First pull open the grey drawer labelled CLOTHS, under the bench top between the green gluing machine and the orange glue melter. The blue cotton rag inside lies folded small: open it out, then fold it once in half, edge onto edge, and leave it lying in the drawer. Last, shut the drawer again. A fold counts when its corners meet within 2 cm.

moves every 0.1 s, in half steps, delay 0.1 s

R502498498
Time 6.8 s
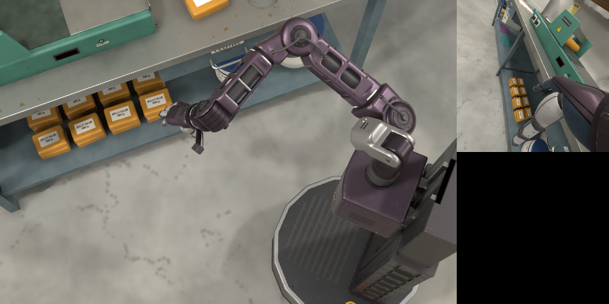C572 R462905397501600500409501542081t513490603i518589604m503590605r489590602l476588586e533854435

R502496498
R500488498e500488500
R500476498e500476500
R502464496e500464500
R502454496e500458500
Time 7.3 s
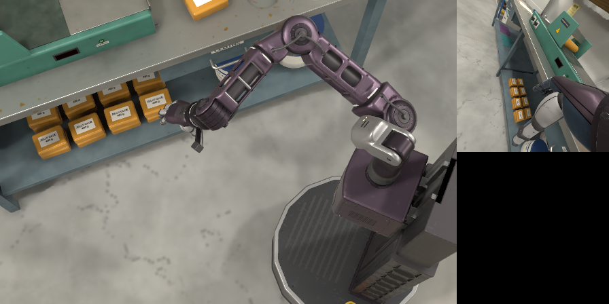C572 R462902398501600499409501542081t513490603i518589604m503590605r489590602l476588586e533852435

R502444498e502450498
R500448498e502454500
R500454498e500456500
R500454498e500456500
R502454498e500456500
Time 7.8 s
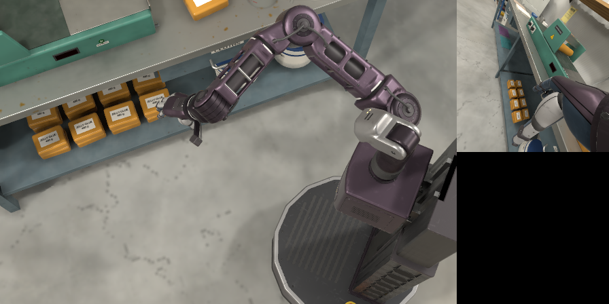C572 R462890397501600499409501542081t513490603i518589604m503590605r489590602l476588586e533841434

R502454498e500456500
R502458498e500456500
R500456498e500456500
R500456496e500458500
R502454496e500458500
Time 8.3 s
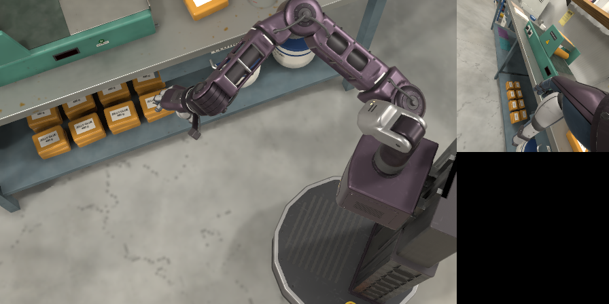C572 R462878398501600499409501542081t513490603i518589604m503590605r489590602l476588586e534829434

R502458498e500458500
R502458498e500458500
R500458498e500458500
R502456498e500458500
R502460498e500458500
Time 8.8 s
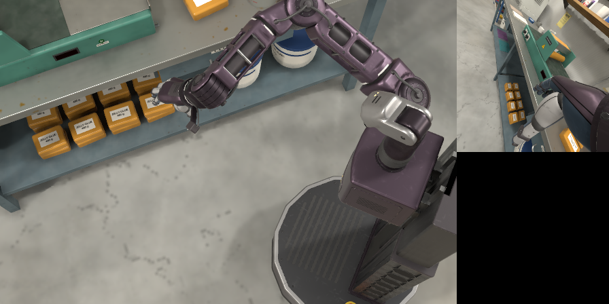C572 R462868398501600499409501542081t513490603i518589604m503590605r489590602l476588586e534819434

R502460496e500460500
R500460496e498460500
R500462496e498458500
R502470498e498464502
R502482498e498478500
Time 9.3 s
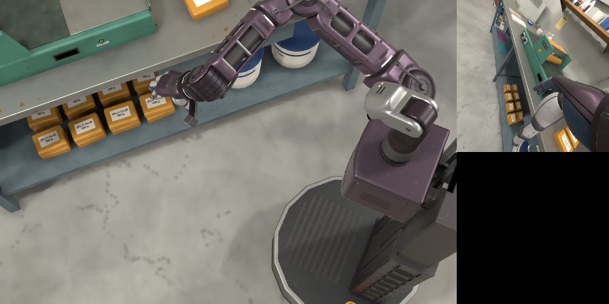C572 R462858397501600499409501542081t513490603i518589604m503590605r489590602l476588586e533808434

hold
hold
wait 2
R502498496
R502500494498500500500
R499506486492502500500
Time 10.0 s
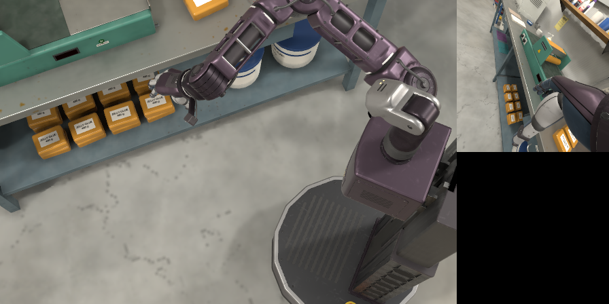C572 R462857397501600499409501542081t513490603i518589604m503590605r489590602l476588586e533806435

R497512474482504501500
R494520458472506501500
R493524446460508502500
R493528432448512501500
R492528422438516499500
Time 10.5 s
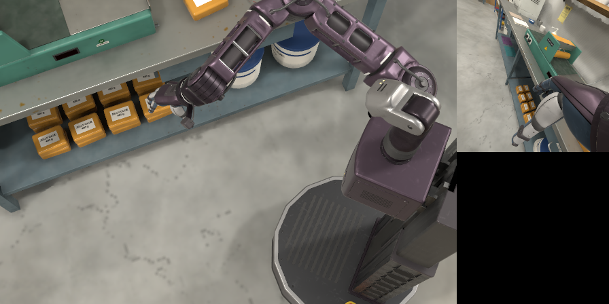C572 R461861388500597477411511545081t513490603i518589604m503590605r489590602l476588586e531810435

R492526414428522496500e485574511
R492520410418526492500
R490512410407532487500
R488500417397538479500
R486490429388542472500e500610506
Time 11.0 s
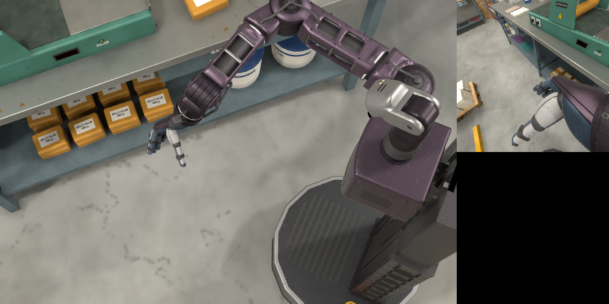C572 R458866365494561421425550543081t513490603i518589604m503590605r489590602l476588586e528828437

R481482445380546466500e508622504
R472474465372550460500e516626497
R465464488366548463500e524622491
R464456506367542475500e527612485
R473452519379536490500e527594481
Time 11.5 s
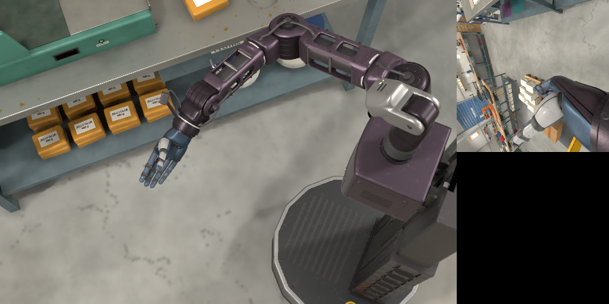C572 R452858354466477409455589495081t513490603i518589604m503590605r489590602l476588586e530856437

R485450527396530505500e523576477
R500448532405524517500e519564475
R514450541409520523500e517558473
R521460561405520521500e518558469
R526482587393518515500e526564465
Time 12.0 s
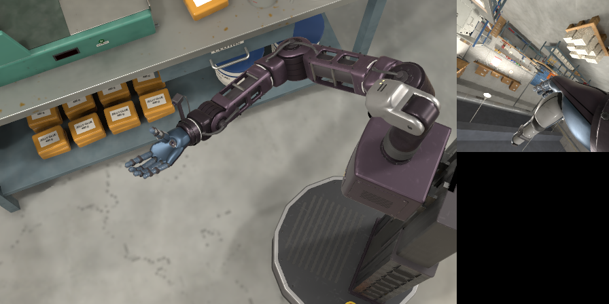C572 R448843364452417471446554435081t513490603i518589604m503590605r489590602l476588586e535875431

R524524627370516506500e542578456
R520580663354510497500e558590449
R521630675354506495500e569590446
R530666669364506497500e576582448
R546682652374508502500e578570450
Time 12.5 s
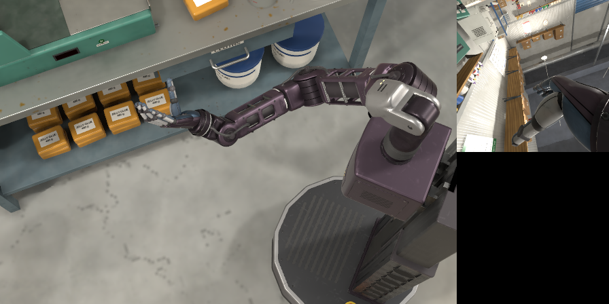C572 R453859405454448572436463433081t513490603i518589604m503590605r489590602l476588586e547894421

R565692635382514508500e580560450
R582690620393522515500e578552450
R597684603401530519500e574544448
R609672589407534523500e570536448
R610652573413538526500e562526449
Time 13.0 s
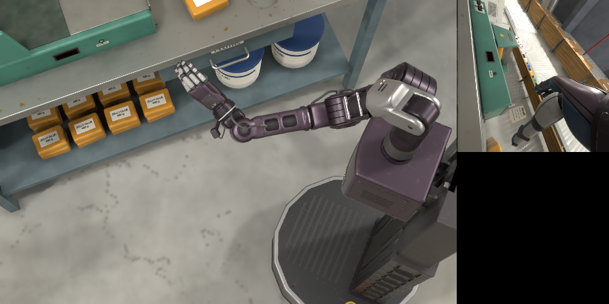C572 R469904436466521592436423494081t513490603i518589604m503590605r489590602l476588586e566909410

R595624553423536526500e546518452
R574592536435532525500e530512456
R553566523447528523500e518508461
R539546516457522518500e510504467
R526532509467516516500e507502476
